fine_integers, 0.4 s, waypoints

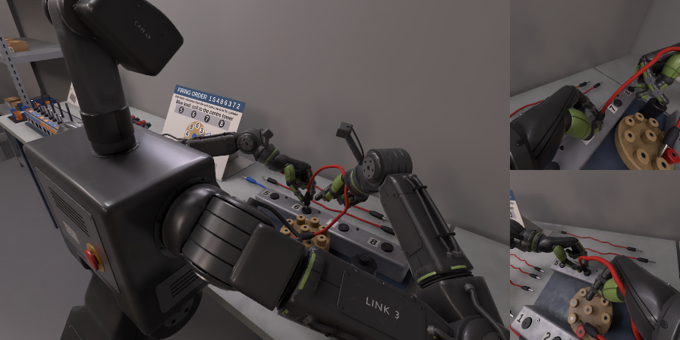R 392 -166 174, -27 63 -73, 96 9 -27, 0, tips 12 64 113, 22 24 111, 6 51 69, -10 43 56, -22 42 51. L 450 -94 117, -36 -64 -68, -86 50 -1, 2, tips 16 -35 124, 16 -58 124, 6 -45 63, -10 -43 56, -22 -41 51. Base. Camera -155 -435 602, 65 57 -50, 65 -76 -2
39194,-16612,17353,-17213,-17049,-3538,0,1167,6374,11338,2171,2401,11119,551,5096,6905,-1012,4297,5600,-2180,4184,5114,45015,-9376,11719,11818,-20698,5279,186,1580,-3477,12394,1604,-5842,12449,634,-4483,6264,-1039,-4307,5583,-2184,-4150,5096,0,0,0

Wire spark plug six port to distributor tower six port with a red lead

39181,-16560,17374,-17212,-17044,-3544,0,1861,7889,10343,2371,1445,10265,581,4850,6746,-1025,4326,5586,-2129,4169,5128,44930,-9490,9712,11879,-20643,5109,0,2083,-7536,10089,2456,-1969,9962,630,-4492,6266,-1061,-4339,5557,-2144,-4146,5096,1,11,1
